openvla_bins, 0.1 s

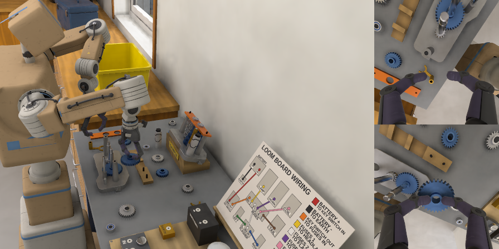R -225 131 1425, -6 86 51, 76 37 -53, 19, tips 0 -19 131, 0 17 131. L -408 40 1588, 2 89 45, -59 37 -72, 37, tips 0 27 130, 0 -26 131. Base. Camera 1865, 7 -86 -51

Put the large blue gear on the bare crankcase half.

114 116 134 128 128 128 9 128 128 128 128 128 128 119 132 143 132 118 127 75 128 128 128 128 128 128 128 128 128
